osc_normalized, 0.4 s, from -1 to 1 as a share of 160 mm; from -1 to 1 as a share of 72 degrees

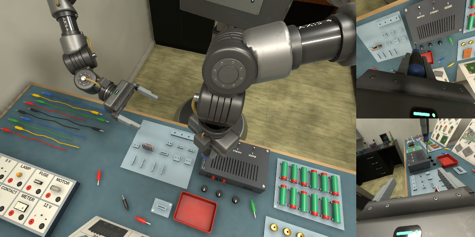R 512 -85 165, -11 96 -26, 99 11 0, 110. L 556 154 218, 0 1 -100, 30 95 0, 29. Base. Camera 777 200 719, -45 -28 -85, -50 86 -2

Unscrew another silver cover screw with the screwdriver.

[0.000, 0.000, 0.000, 0.000, 0.000, 0.000, -1.00, 0.000, 0.003, 0.037, 0.000, 0.003, -0.099, 1.00, 0.000, 0.000, 0.000]
